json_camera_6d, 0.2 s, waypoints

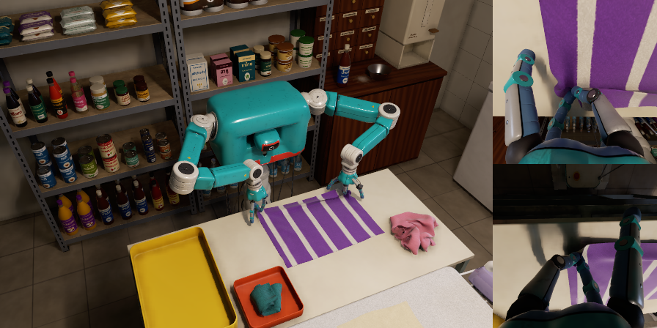R 54 191 1748, 15 79 59, 90 14 -41, 0, tips 0 2 122, 85 0 118, 0 6 126, -75 0 122. L 437 124 1814, 3 77 64, -40 60 -70, 0, tips 0 2 123, 75 0 122, 0 -7 123, -75 0 122. Base. Camera 1307, -2 -76 -64
{"right": {"position": [0.054, 0.191, 1.748], "rotation": [0.403, -0.597, 0.694, 0.903, 0.137, -0.407], "gripper": 0.000, "thumb": [0.000, 0.002, 0.122], "index": [0.085, 0.000, 0.118], "middle": [0.000, 0.006, 0.126], "ring": [-0.075, 0.000, 0.122]}, "left": {"position": [0.437, 0.124, 1.814], "rotation": [0.916, 0.239, -0.322, -0.400, 0.596, -0.696], "gripper": 0.000, "thumb": [0.000, 0.002, 0.123], "index": [0.075, 0.000, 0.122], "middle": [0.000, -0.007, 0.123], "ring": [-0.075, 0.000, 0.122]}, "base": [0.000, 0.000, 0.000]}

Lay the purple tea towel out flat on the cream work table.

{"right": {"position": [0.054, 0.191, 1.749], "rotation": [0.403, -0.597, 0.694, 0.902, 0.133, -0.410], "gripper": 0.000, "thumb": [0.000, 0.026, 0.100], "index": [0.085, 0.000, 0.118], "middle": [0.000, -0.037, 0.086], "ring": [-0.075, 0.000, 0.122]}, "left": {"position": [0.437, 0.124, 1.815], "rotation": [0.916, 0.241, -0.320, -0.400, 0.608, -0.686], "gripper": 0.001, "thumb": [0.000, -0.020, 0.106], "index": [0.076, 0.000, 0.122], "middle": [0.000, 0.025, 0.097], "ring": [-0.075, 0.000, 0.122]}, "base": [0.000, 0.000, 0.000]}
